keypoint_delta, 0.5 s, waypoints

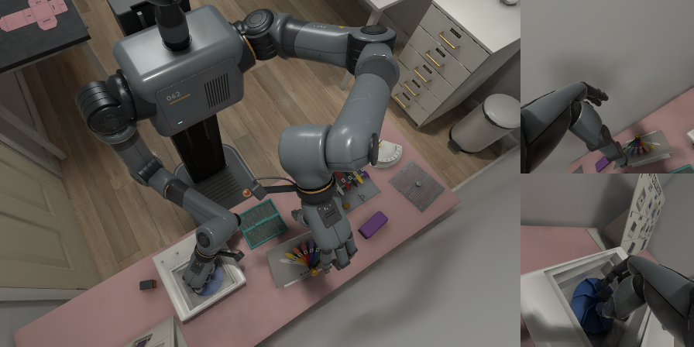R -146 986 50, 1 100 -1, -55 -1 -83, 17, tips 16 23 124, 26 69 125, 6 44 75, -13 40 67. L 121 582 102, 0 100 0, -54 0 84, 96, tips 17 13 122, 29 -106 123, 6 -107 125, -18 -107 121. Base. Camera 1043, 3 92 38, 100 -3 0

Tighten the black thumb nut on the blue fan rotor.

R498500499481499513525499492t500500500i500500500m500500500r500500500 L499500500 B500500500
